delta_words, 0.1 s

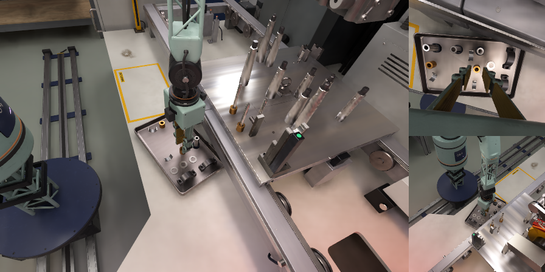R -21 659 471, 0 100 0, 56 0 -83, 37. Base. Camera 727, 7 79 61, 100 -9 0

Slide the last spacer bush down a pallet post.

R down 3 away 1 tipaway 0
